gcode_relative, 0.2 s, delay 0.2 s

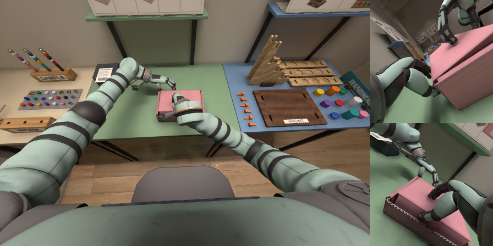R 439 28 91, 18 26 -95, 98 -3 18, 43, tips 13 11 105, 17 65 105, 4 69 105. L 560 55 46, -21 -42 -88, -5 91 -42, 33, tips 13 -16 105, 18 -62 105, 3 -62 105. Base. Camera 129 -2 545, 45 -3 -89, -4 -100 1

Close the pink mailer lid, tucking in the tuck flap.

T1 G91 G1 X-0.9 Y0.1 Z-1.3 A-0.1 B1.0 C0.0 S48.0
T1 M100 (thumb) 0.0 -1.5 0.0
T1 M100 (index) 0.0 2.4 0.0
T1 M100 (middle) 0.1 1.4 0.0
T2 G91 G1 X0.3 Y0.0 Z-0.2 A0.0 B0.0 C0.0 S32.9
